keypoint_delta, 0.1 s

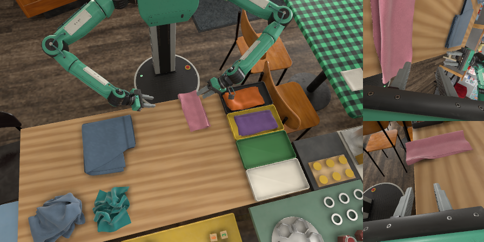R -123 1204 653, 79 57 20, 24 0 -97, 40. L 148 1152 673, -75 63 -19, -61 -77 -16, 50. Base. Camera 1293, 3 91 41, 100 -3 0

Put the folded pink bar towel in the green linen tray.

R500500500500500500500500500 L505521509490463492472475487 B500500500
